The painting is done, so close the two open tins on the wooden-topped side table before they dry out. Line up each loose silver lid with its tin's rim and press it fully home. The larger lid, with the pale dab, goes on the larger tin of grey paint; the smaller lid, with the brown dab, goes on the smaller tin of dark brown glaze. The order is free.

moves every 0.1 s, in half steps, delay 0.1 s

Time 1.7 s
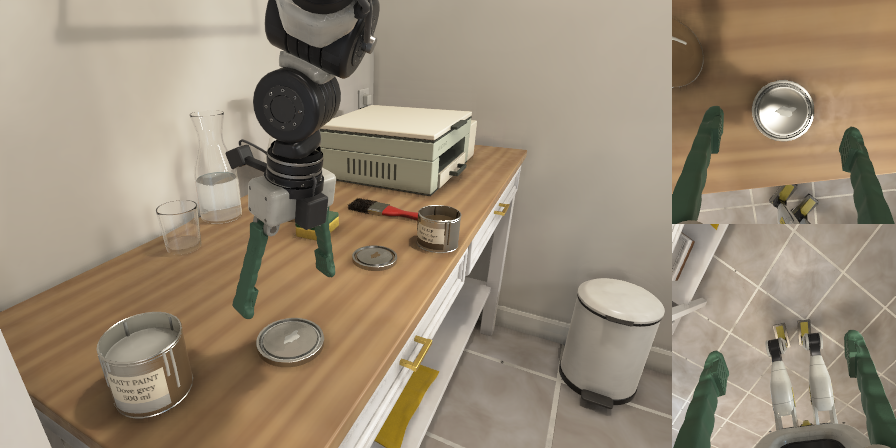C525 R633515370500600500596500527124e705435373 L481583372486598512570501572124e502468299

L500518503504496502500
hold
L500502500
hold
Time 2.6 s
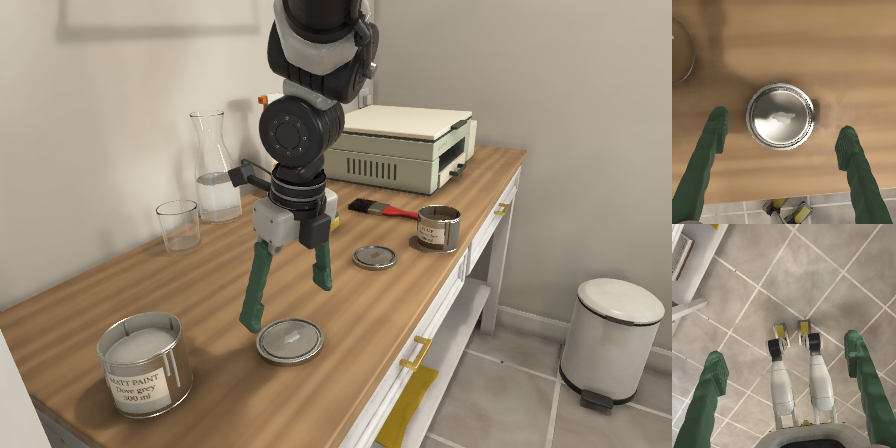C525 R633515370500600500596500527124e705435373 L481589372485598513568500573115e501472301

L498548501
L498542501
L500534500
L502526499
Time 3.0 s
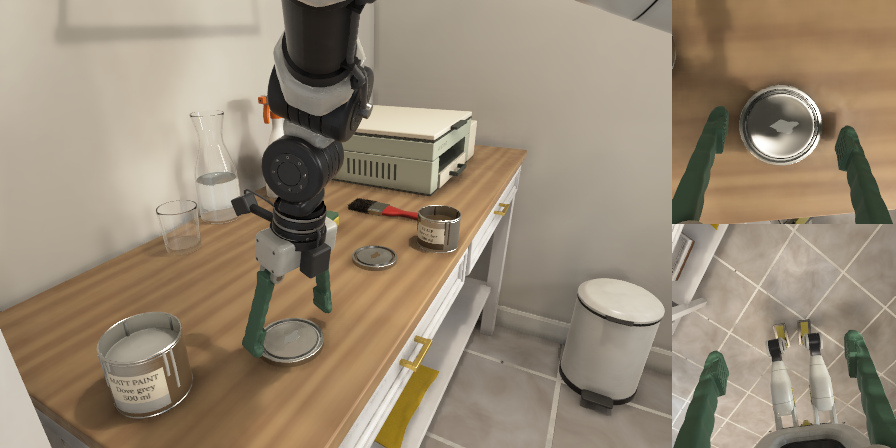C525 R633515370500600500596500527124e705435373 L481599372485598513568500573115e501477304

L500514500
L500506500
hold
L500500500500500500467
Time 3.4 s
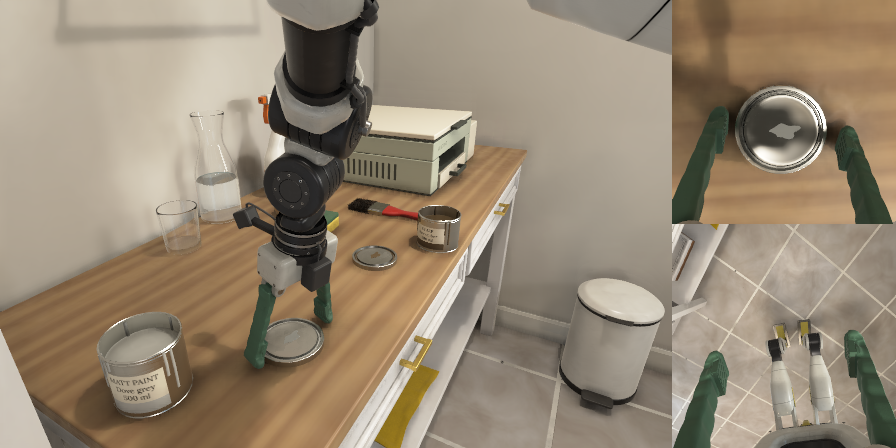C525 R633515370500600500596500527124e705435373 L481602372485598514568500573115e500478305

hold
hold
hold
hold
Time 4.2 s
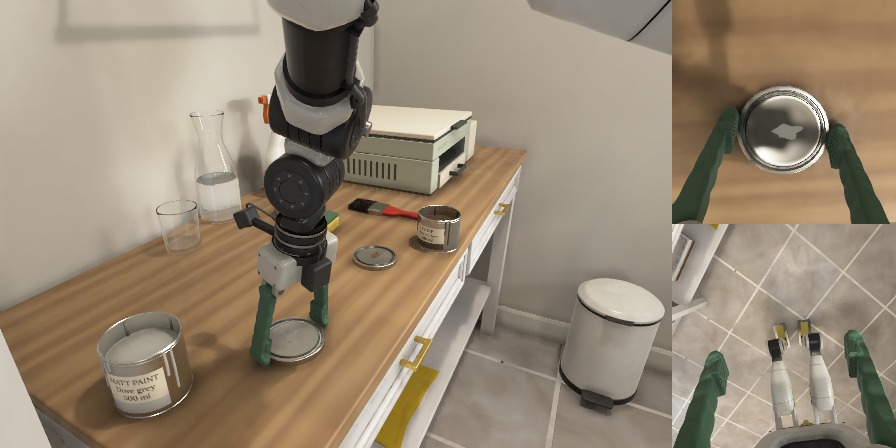C525 R633515370500600500596500527124e705435373 L481602372485598514568500573096e500478305

L499458498500492500500
L494434495500488500500
L486418491499486498500
L471410484499484498500
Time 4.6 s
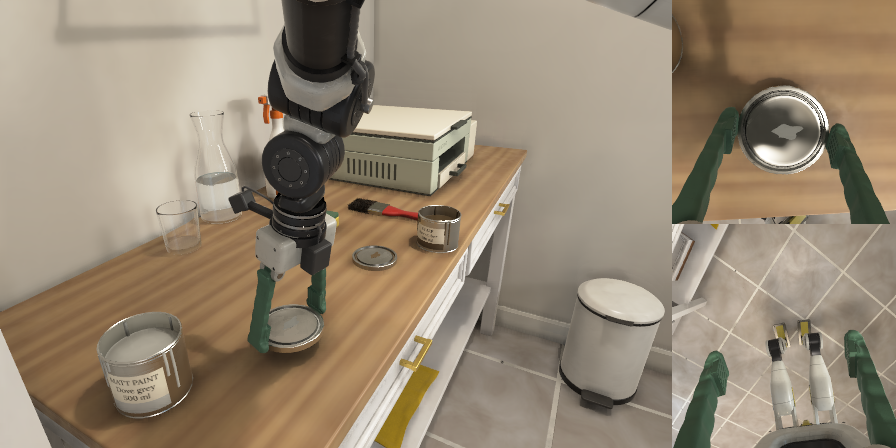C525 R633515370500600500596500527124e705435373 L480594372484598513564500577096e500474301

L456414478498482501500
L442426469498482501500
L430438463497484500500
L419454458500484500500
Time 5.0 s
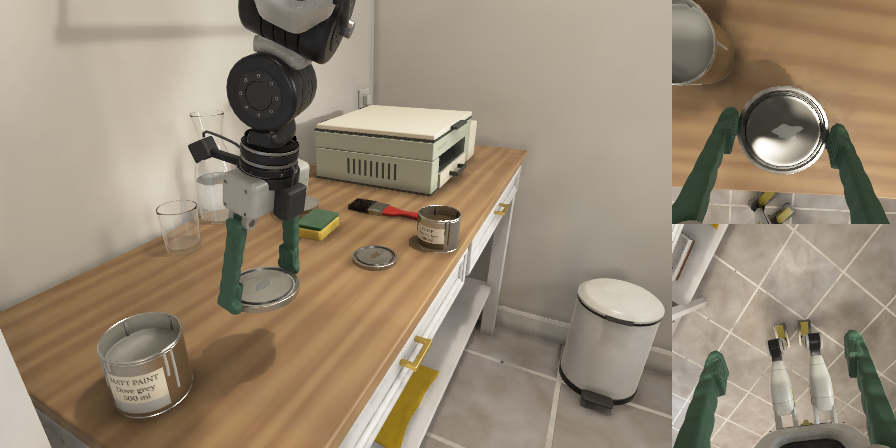C525 R633515370500600500596500527124e705435374 L470573366483598511553500585096e501466292

L415468456500482500500
L415482456498482501500
L420492460498484501500
L432498466500488503500
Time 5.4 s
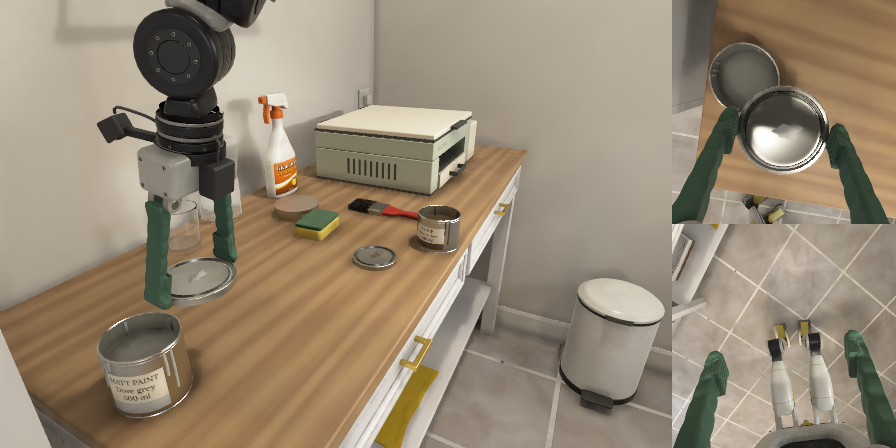C525 R633515370500600500596500527124e705435374 L451567357483598508542499591096e499467289

L444500472500490503500
L460500480500492503500
L475500486500494500500
L488500494
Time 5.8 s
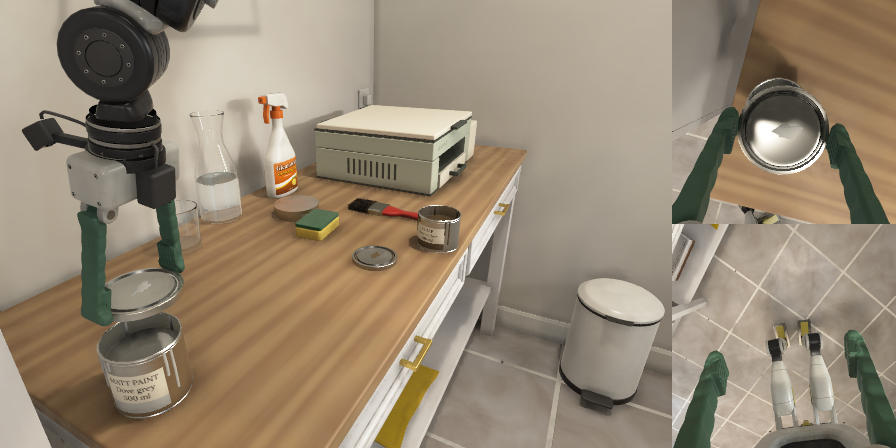C525 R633515370500600500596500527124e705435373 L440567351482598507535500594096e499469289

L496500498
hold
hold
L498518501
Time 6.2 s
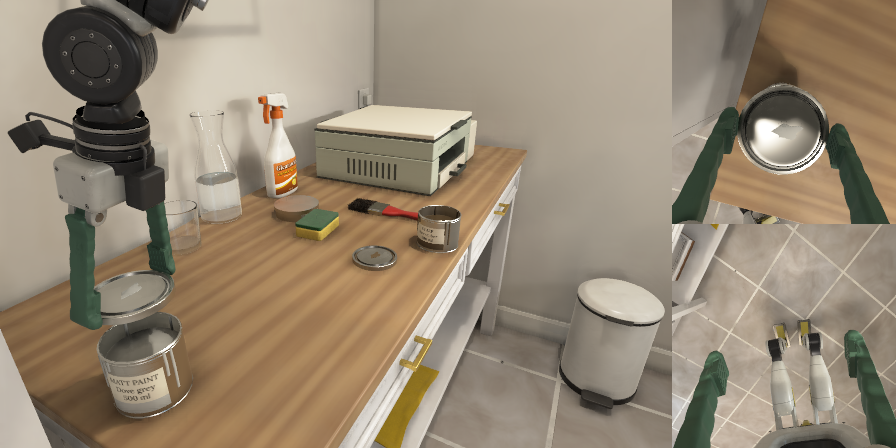C525 R633515370500600500596500527124e705435373 L440567350482598507534500594096e499469289

L498538504
L497550502
L498548501
L500538500501500502500
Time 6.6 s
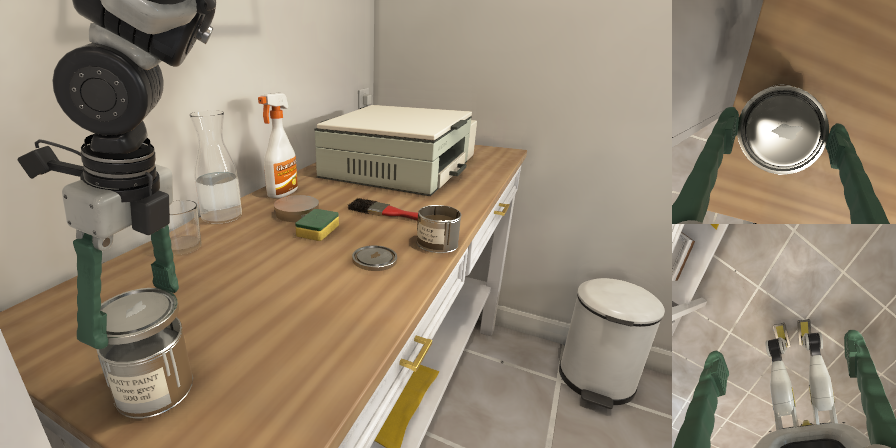C525 R632515370500600500596500527124e705435373 L439577351482598507534500594096e497474291

L500526500
L501518502
L501516502
L500518500
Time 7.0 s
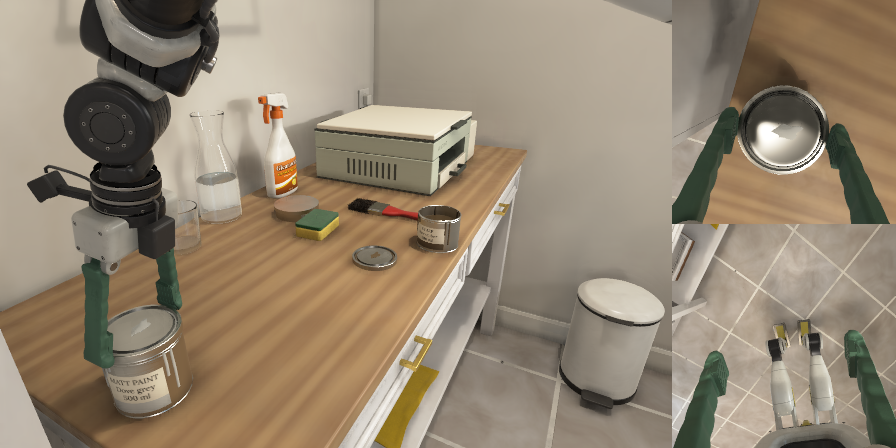C525 R633515370500600500596500527124e705435373 L439580351481598507534500594096e497476291

L499524498
L500524500
L500524500
hold
hold
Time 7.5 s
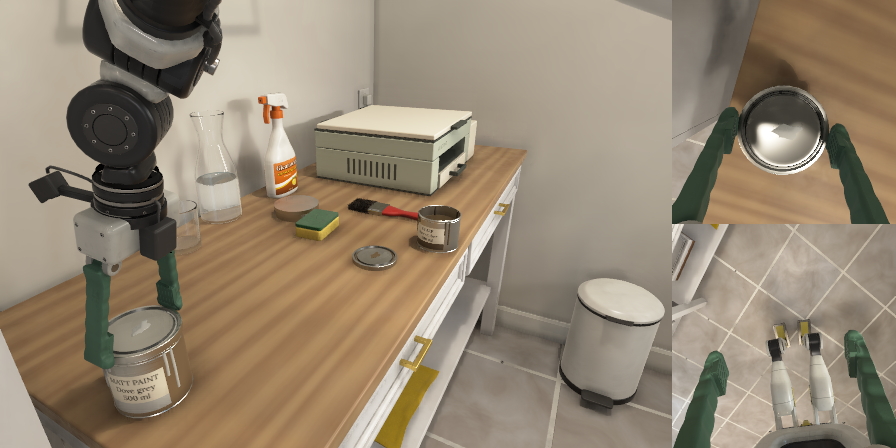C525 R633515370500600500596500527124e705435374 L439581351480598507534500594096e497476291

L500516500
L500508500
L500500500
L500492500
L500490500
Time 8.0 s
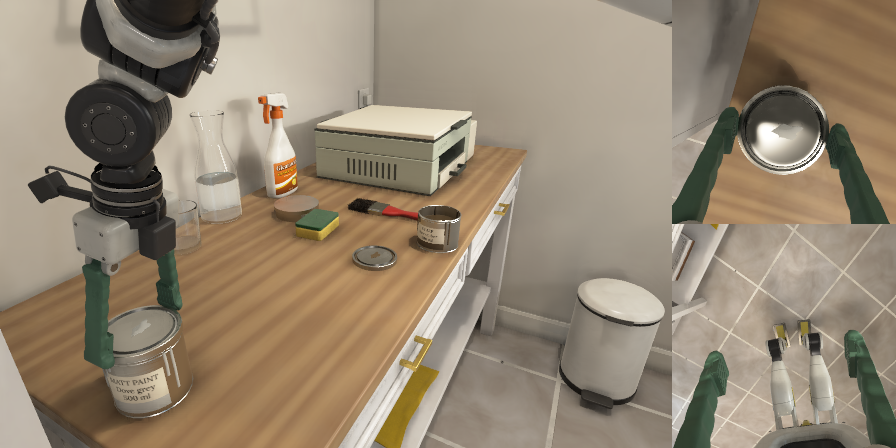C525 R632515370500600500596500527124e705435373 L439581351481598507534500594096e497476291

hold
hold
hold
hold
L503500500
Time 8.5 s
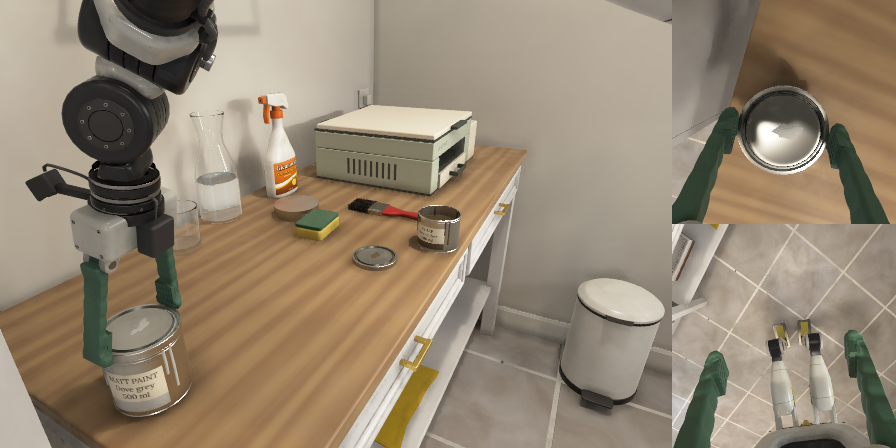C525 R632515370500600500596500527124e705435373 L439580351481598507534500594096e497475291

L503504500500500500519
L502504499
hold
hold
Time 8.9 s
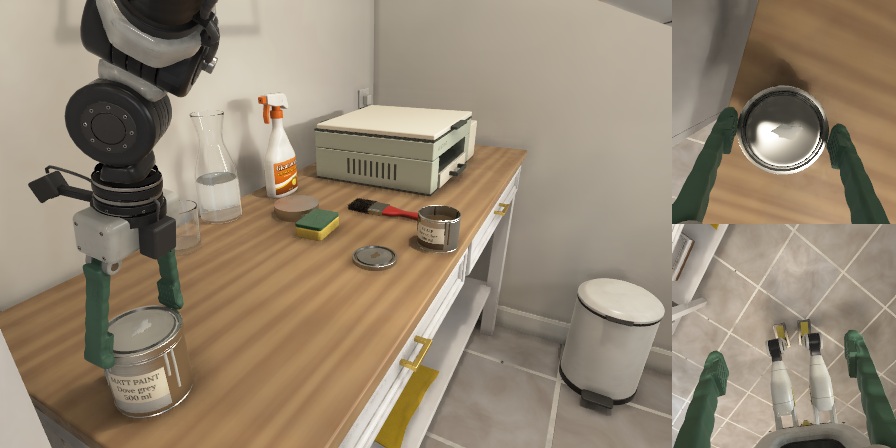C525 R633515370500600500596500527124e705435373 L439581351481598507534500594108e497476291

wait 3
L500500500
hold
hold
L502482503
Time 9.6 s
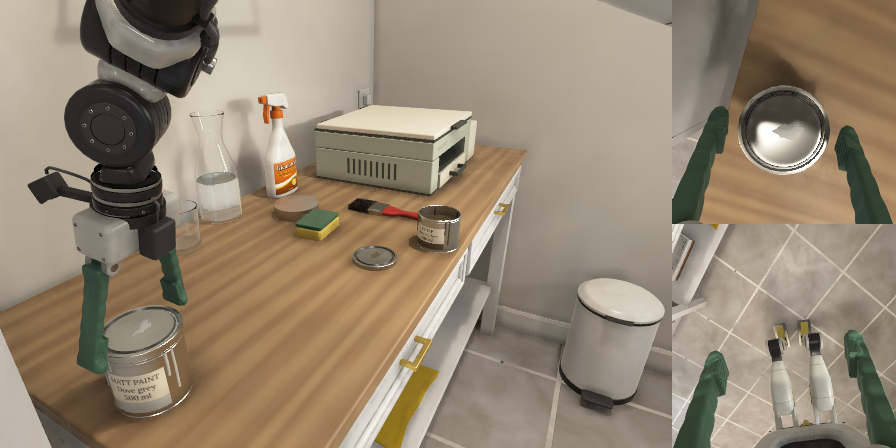C525 R633515370500600500596500527124e705435373 L439581351481598507534500594115e497476291

L510462510500500500497
L528454531501506502500
L545458551504512502500
L558470564505520504500
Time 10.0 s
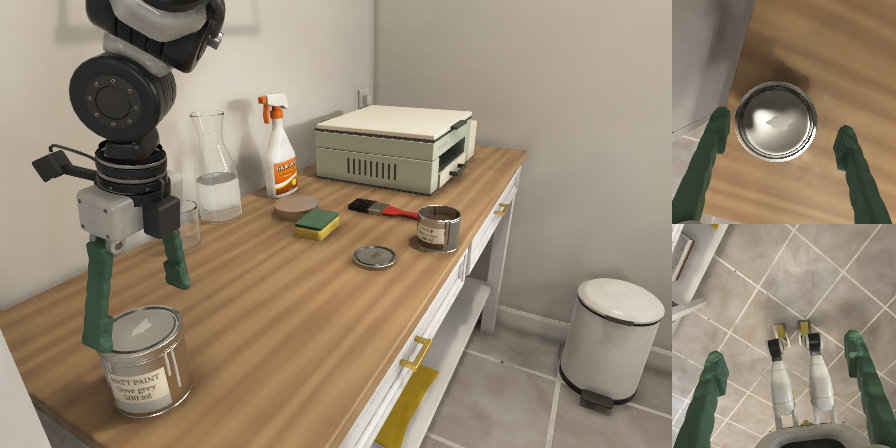C525 R633515370500600500596500527124e705435373 L443573356481598509537499593112e498471291

L563482571509526506500
L565490574510530507500
L567496573509532506500
L568498574511532504500
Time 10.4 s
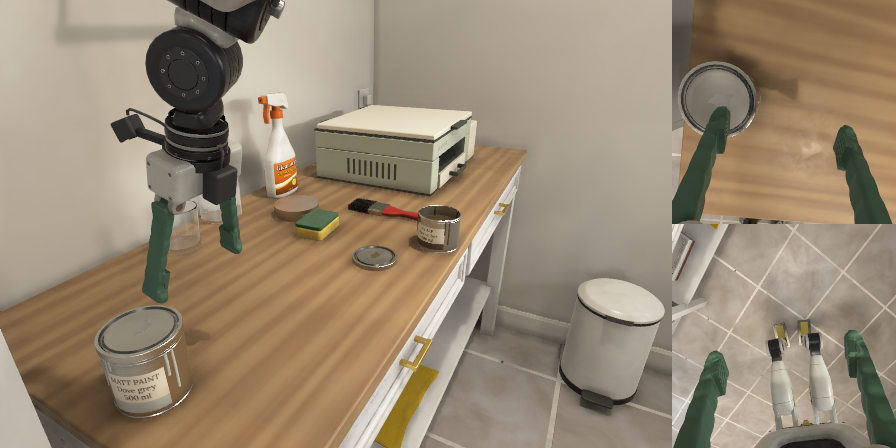C525 R633515370500600500596500527124e705435373 L457569371479596519555496583112e500467293

L568502574512532506500
L567502573512532506500
L567502573512532506500e511492524
L565504574512532506500
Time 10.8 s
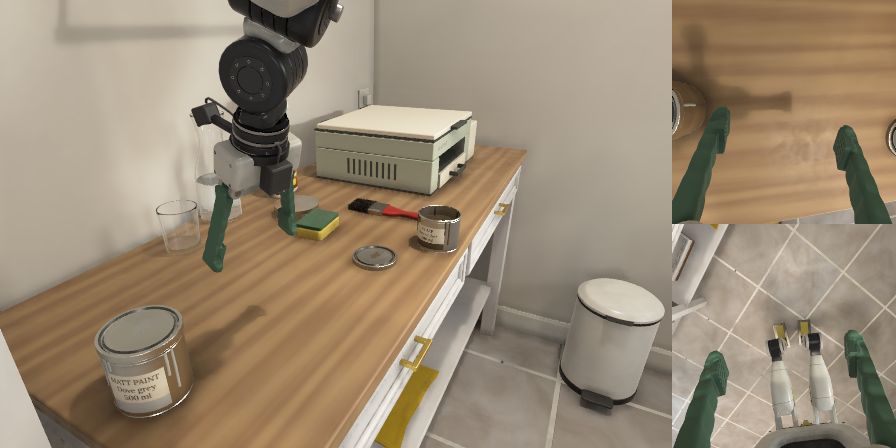C525 R633515370500600500596500527124e705435373 L470570385480593529572494569112e501467296

L565508574510532507500
L565510574512532506500
L564512572512532506500
L565514571512532506500
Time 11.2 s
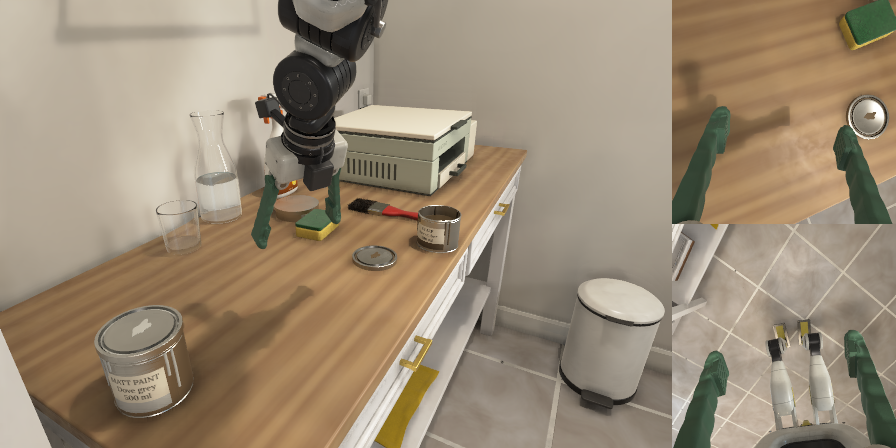C525 R633515370500600500596500527124e705435373 L486571404484589543588493547112e505467305

L566520568512530506500
L566524568512530506500
L563528568512532506500
L560532567512532506500
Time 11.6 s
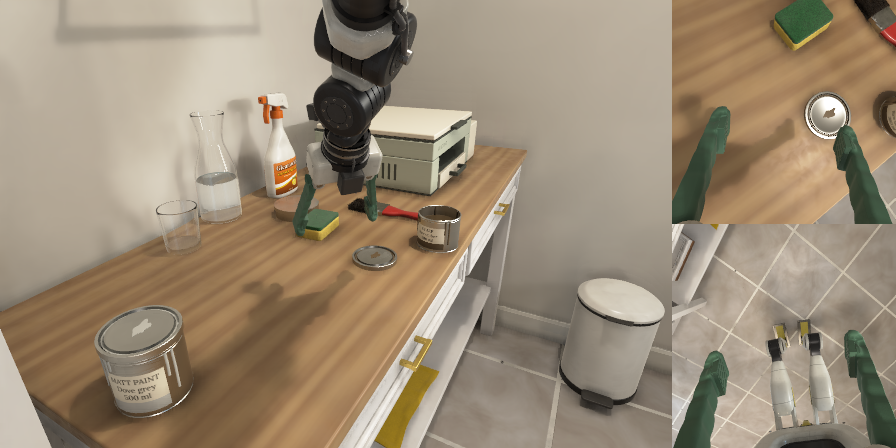C525 R633515370500600500596500527124e705435373 L501576419491585552597495525112e508471315

L557534563510530507500e507544537
L549528553509526506500
L541524542508520504500e502538523
L528516531507514502500
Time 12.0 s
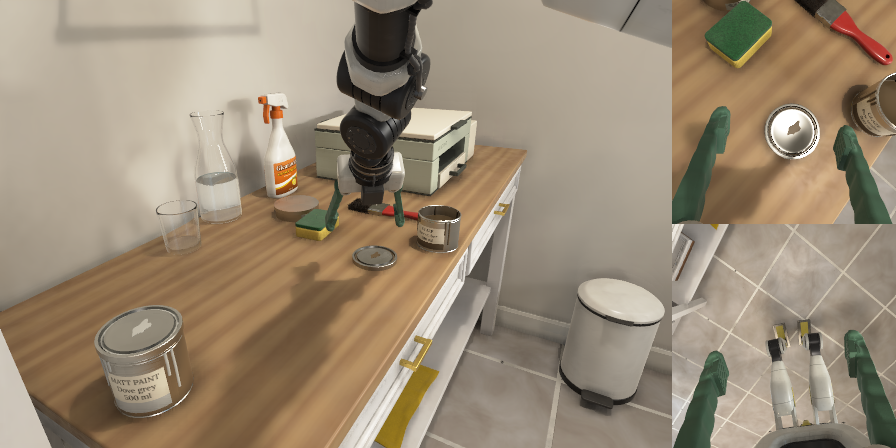C525 R633515370500600500596500527124e705435373 L513583432499581559600499503112e510479323

L518512521506510501500e499524508
hold
L501500502
hold
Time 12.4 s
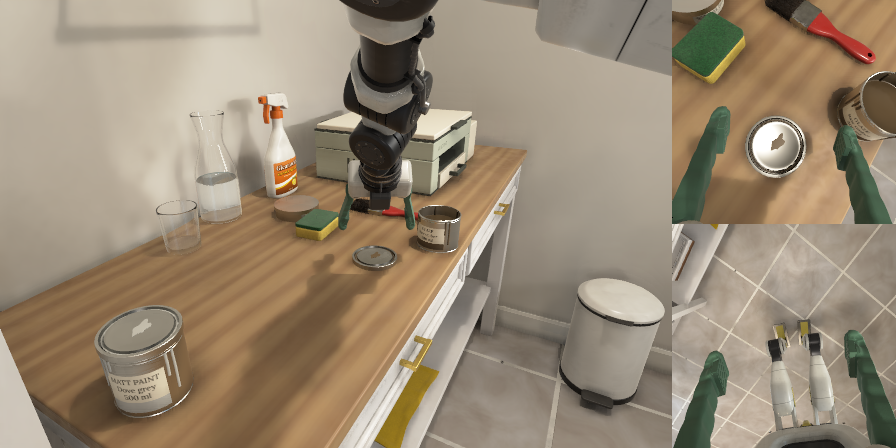C525 R633515370500600500596500527124e705435374 L516585436502579561600500497112e510482324

hold
L500500500
hold
L500508500500500500493
L500522500
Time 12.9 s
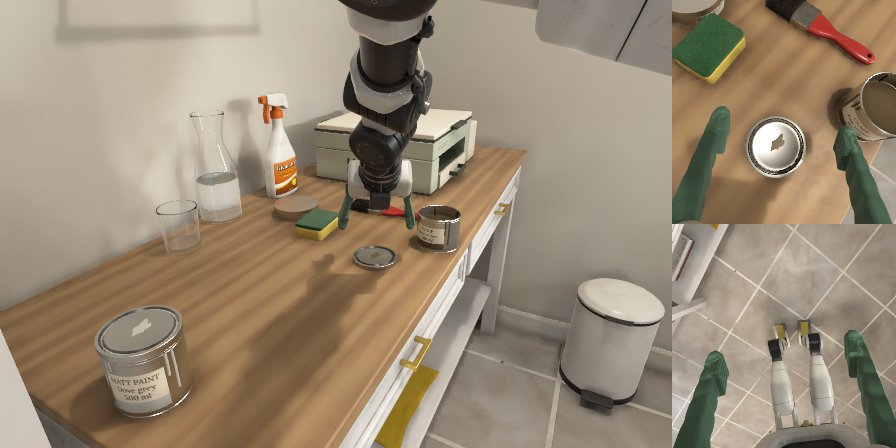C525 R633515370500600500596500527124e705435374 L516585436502579561600500497112e510483324

L502538499
L502548499
L502550499
L502542499
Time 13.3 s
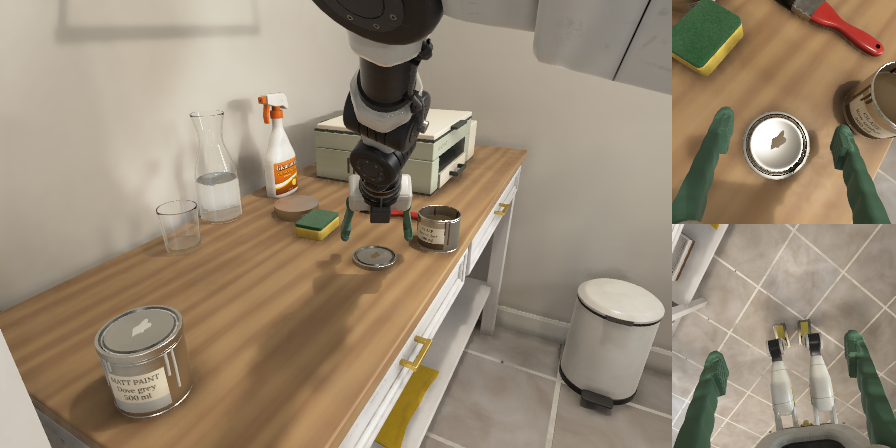C525 R633515370500600500596500527124e705435374 L516594435502579561600500497105e510489326

L500532500
L500526500
L500518500
hold
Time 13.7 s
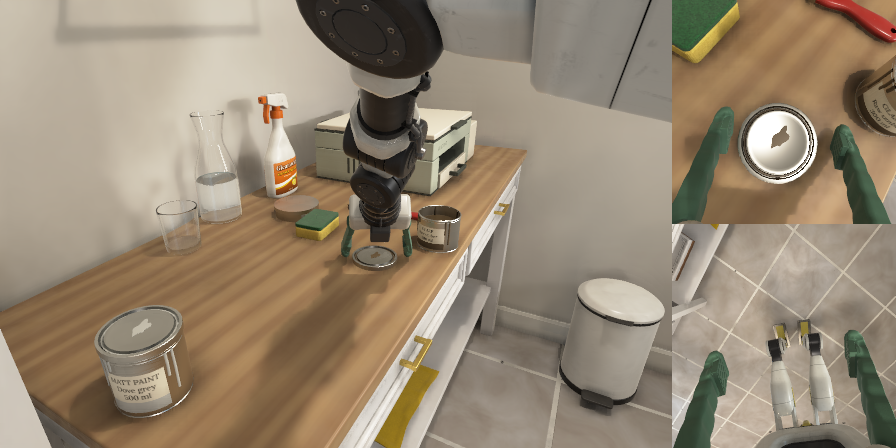C525 R633515370500600500596500527124e705435374 L517601435502579561600500497105e511492328

hold
hold
L500500500500500500467
hold
hold
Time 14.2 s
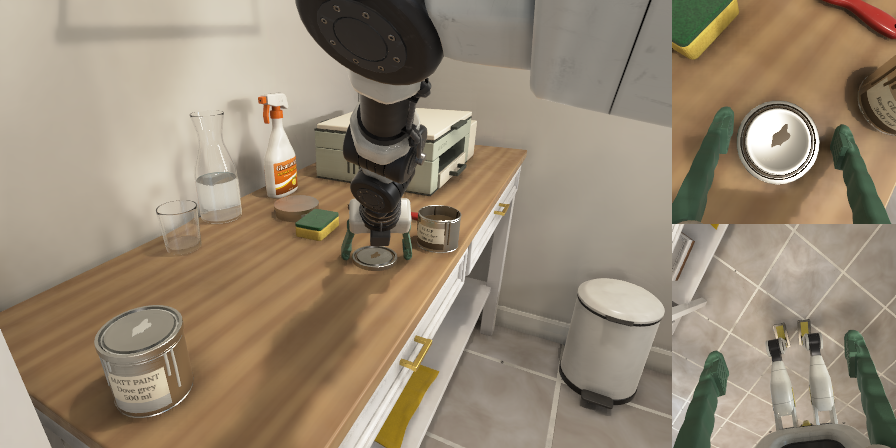C525 R633515370500600500596500527124e705435374 L516601435502579561600500497101e511492328

hold
hold
L500502500
hold
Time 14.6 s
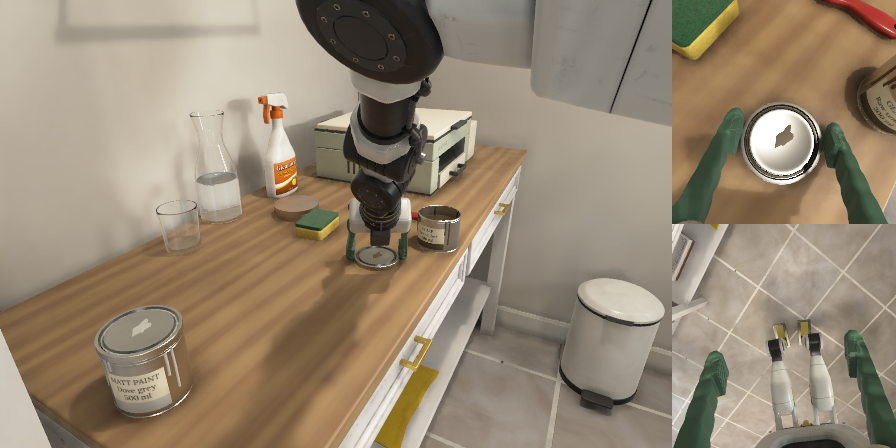C525 R633515370500600500596500527124e705435374 L517601435502579561600500497085e511492328

hold
L500482500500502500500
L501460502500506500500
L509434506500508500500
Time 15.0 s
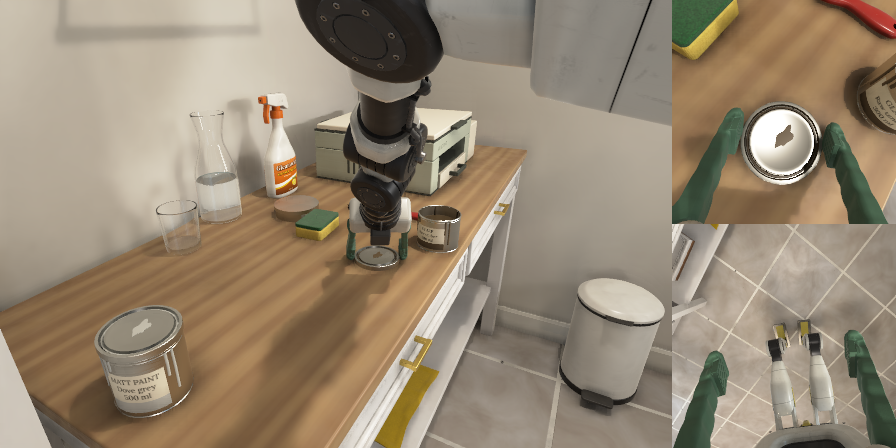C525 R633515370500600500596500527124e705435374 L517600435502579561600500497085e510492327

L520420507500510500500
L536416515498510501500
L552422523497512500500e510470503
L567436533499512498500
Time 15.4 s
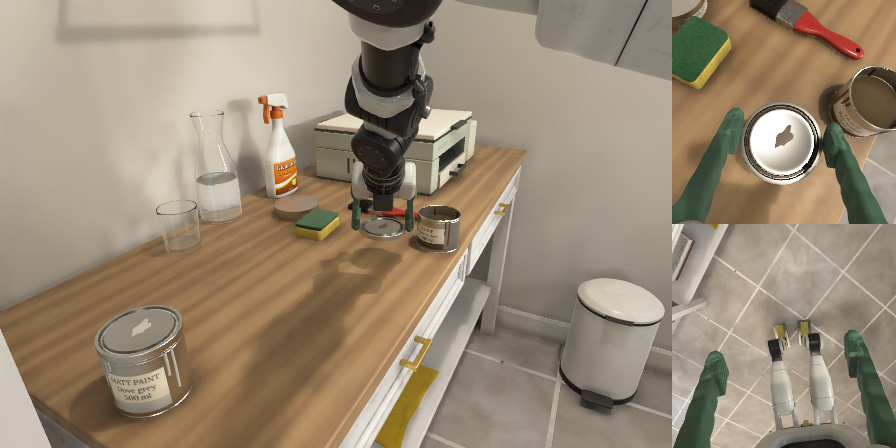C525 R633515370500600500596500527124e705435374 L522581438507579561599501489085e511481325

L575454537500510500500e521496524
L580468540500510500500
L579480539500510500500e526514535
L568488534500510500500
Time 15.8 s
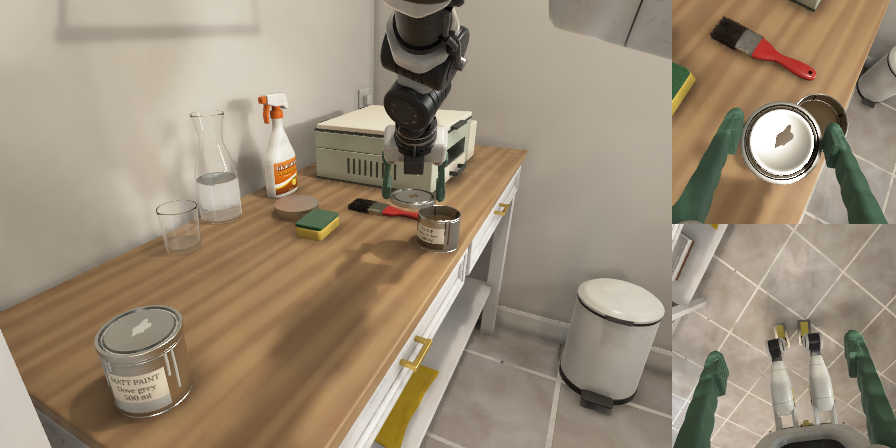C525 R633515370500600500596500527124e705435374 L539572446512579560598500481085e517481332

L555498527500506500500e520520527
L540500520502504499500e508530517
L525500514502504499500e503532510
L512498506
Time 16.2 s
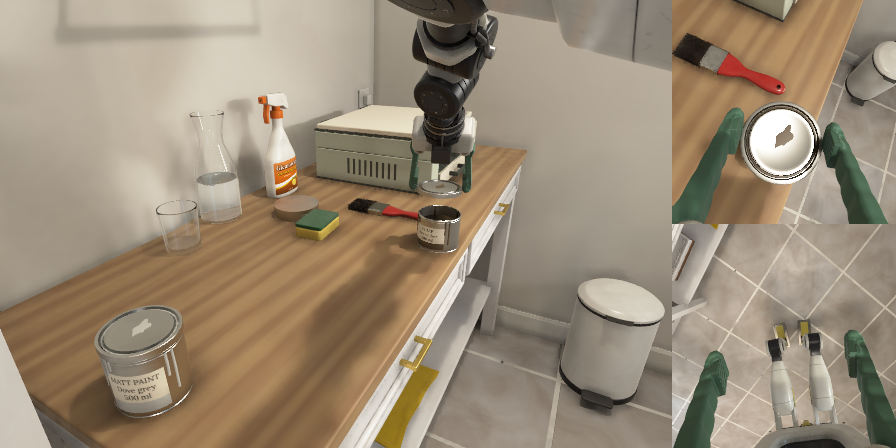C525 R633515370500600500596500527124e705435374 L550571451515579560597500476085e519486336

hold
L500498500
hold
L500504500
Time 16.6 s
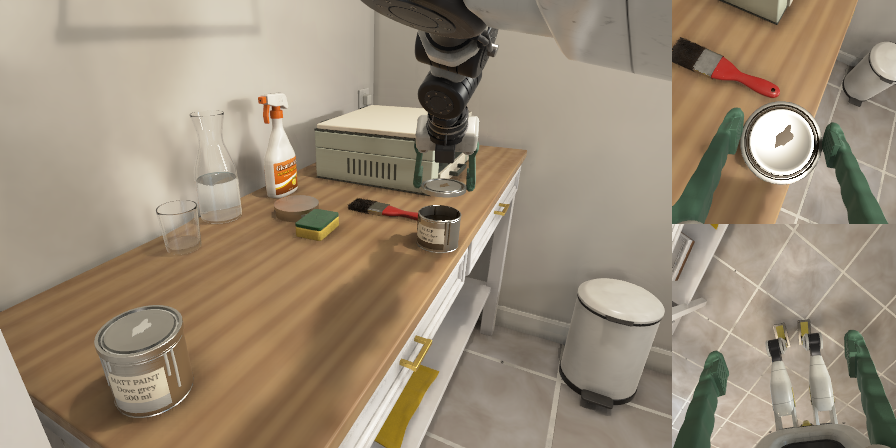C525 R633515370500600500596500527124e705435374 L551571452515579560597500475085e519487336

L497518500
L495534496
L495542496
L496540498
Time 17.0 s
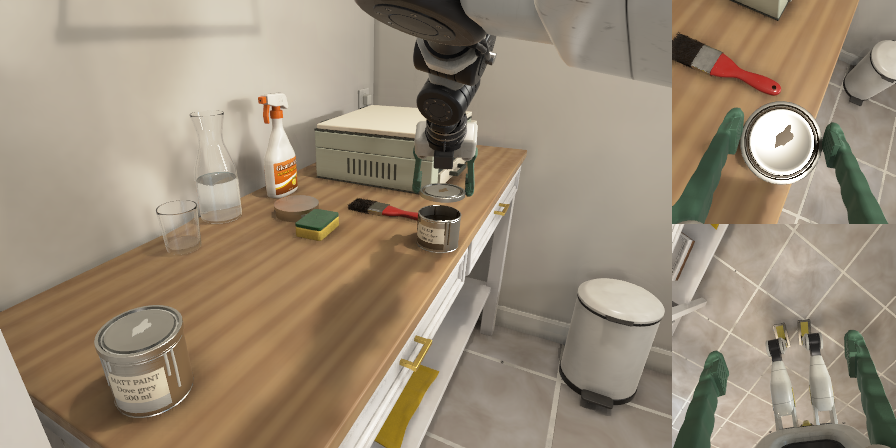C525 R633515370500600500596500527124e705435374 L550576451515579559597500475085e519490337

L499532498
L500524500
L500518500e498518501
L500518500
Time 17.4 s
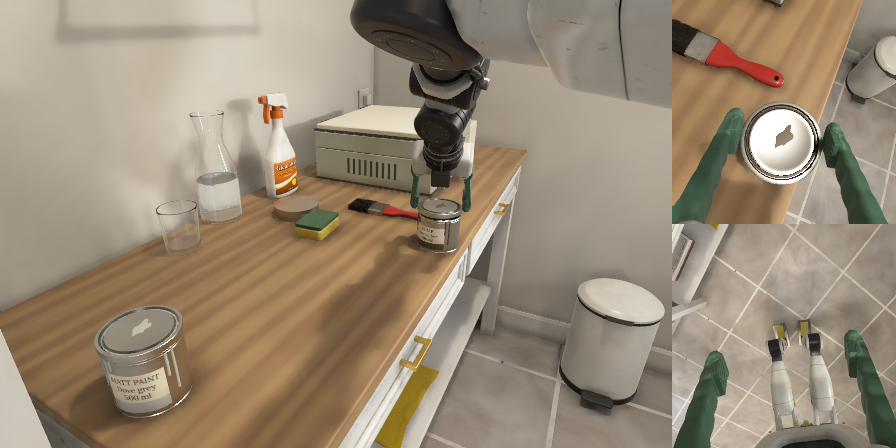C525 R633515370500600500596500527124e705435374 L550583451515579559597500475085e519494337

L500518500
L500524500
hold
hold
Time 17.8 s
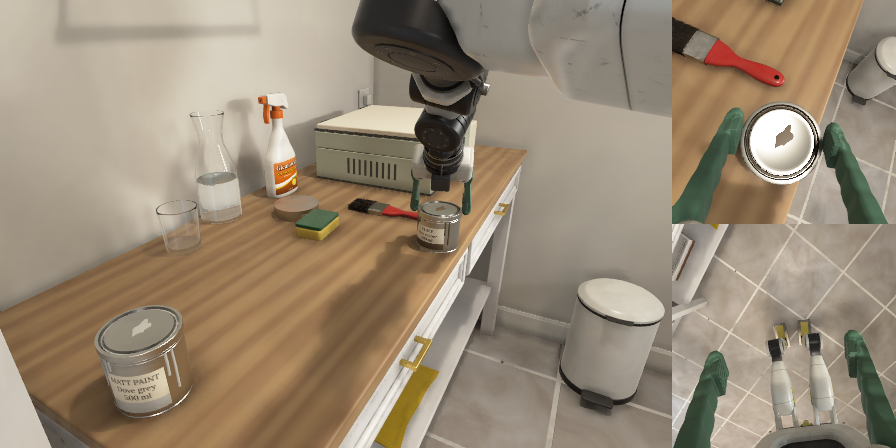C525 R633515369500600500596500527124e705435374 L550583451515578560597500475085e519495337

L500514500
L502506499
L502498499
L502492499
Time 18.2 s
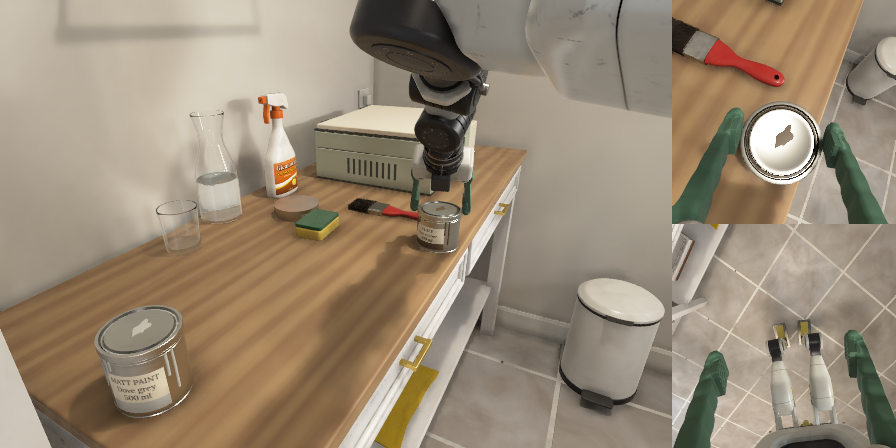C525 R633515370500600500596500527124e705435374 L550583451515579560597500475085e519494337

L500490500
L500490500
hold
hold
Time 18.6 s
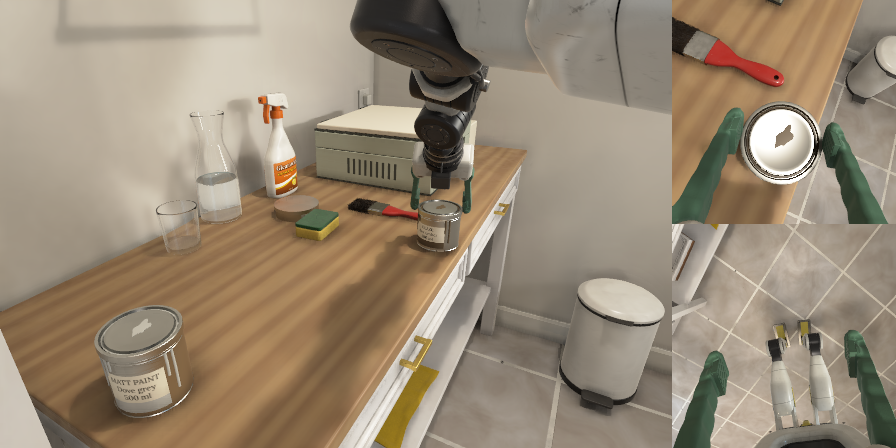C525 R633515370500600500596500527124e705435374 L550582451515579559597500475085e519494337

L500502500
L500506500500500500520
L499506498
hold
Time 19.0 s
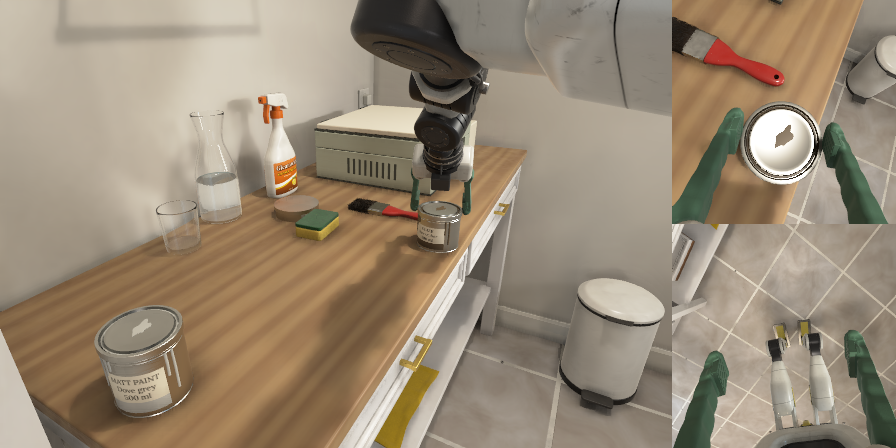C525 R633515370500600500596500527124e705435374 L550583451515579560597500475088e519494337

hold
hold
hold
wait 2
L500482500
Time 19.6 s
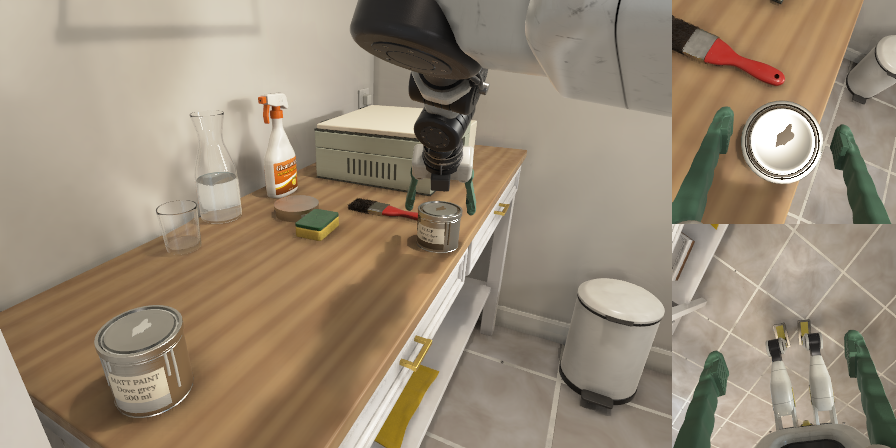C525 R633515370500600500596500527124e705435374 L550583451515579559597500475105e519494337

L500462500
L500438493e490470487
L497422482498500501519
L490414470
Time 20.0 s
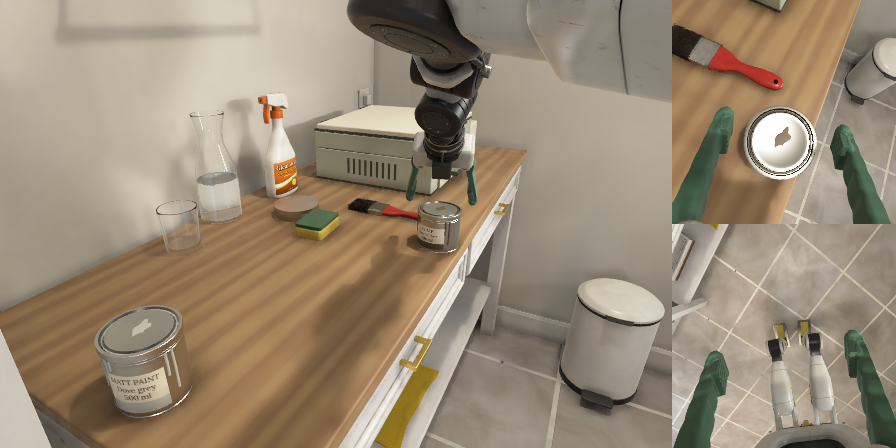C525 R633515370500600500596500527124e705435374 L550573450515579560597500475105e517487334

L489420456
L485434444
L483448438
L484464442
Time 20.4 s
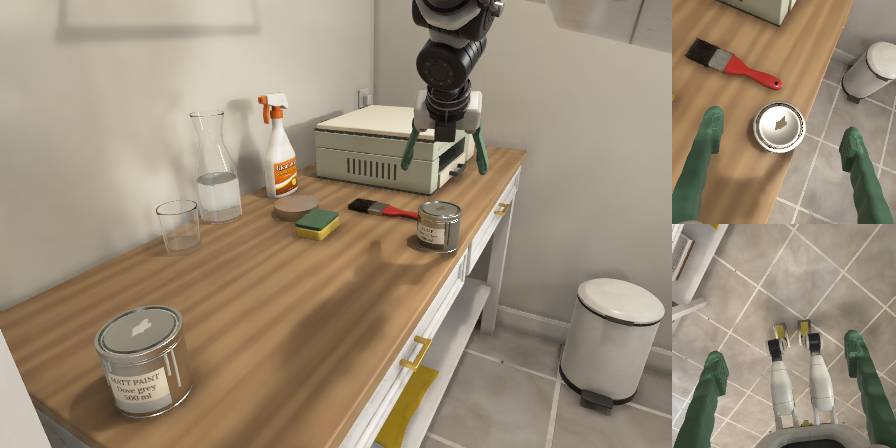C525 R633515370500600500596500527124e705435374 L547557439515579560597500475124e510479323

L487474452
L489482466
L493486478
L497494490
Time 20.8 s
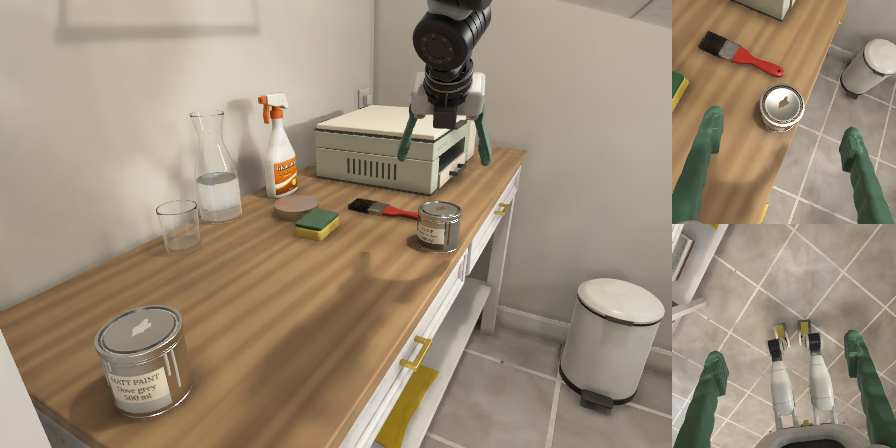C525 R633515370500600500596500527124e705435374 L544551430515579560597500475124e506476315

hold
L500500500500500500500
hold
hold
